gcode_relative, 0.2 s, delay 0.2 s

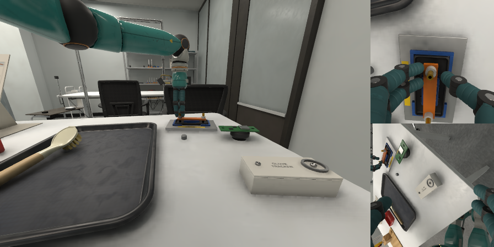R 436 -257 960, 23 60 -77, -27 -72 -64, 109, tips 0 -64 145, 12 63 146, -12 62 147. L 655 253 810, -3 -2 -100, 94 33 -4, 22, tips 0 20 146, 12 -19 147, -12 -19 146. Base. Head 22 17. Camera 178 36 923, 88 36 -29, 38 -92 0

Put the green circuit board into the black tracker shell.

T1 G91 G1 X0.0 Y0.0 Z0.0 A0.0 B0.0 C0.0 S109.8
T2 G91 G1 X-9.0 Y-19.9 Z11.4 A0.6 B-0.3 C0.0 S30.2
T2 M100 (thumb) 0.0 1.6 0.0
T2 M100 (index) 0.0 -1.4 0.0
T2 M100 (middle) 0.0 -1.4 0.0
